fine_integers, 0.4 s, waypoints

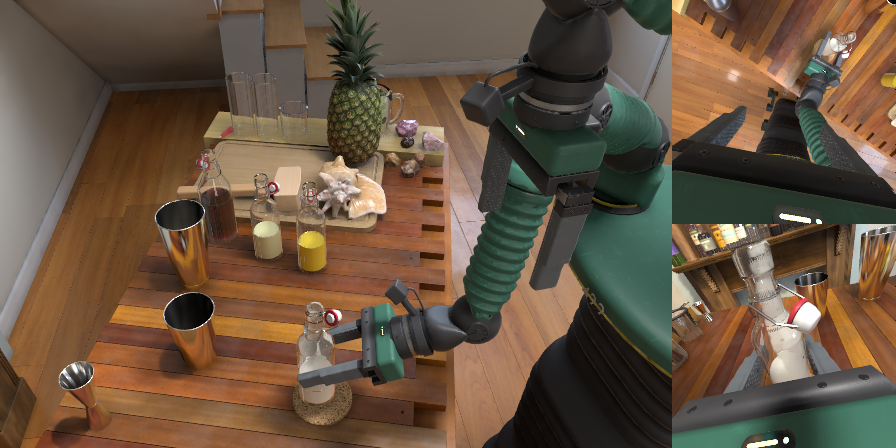R 646 -45 1108, 90 -21 -39, -23 -97 -2, 56. L 442 90 1442, 0 0 -100, 0 -100 0, 110. Base. Camera 722 471 1830, -17 -74 -65, -97 23 0
64642,-4455,110774,25047,-3084,16696,5578,44236,9017,144250,31415,0,-40,11000,0,0,0

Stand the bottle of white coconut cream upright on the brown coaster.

64092,-3937,108834,25014,-2901,16644,4580,44198,9011,144262,31421,2,-34,11000,3,9,0
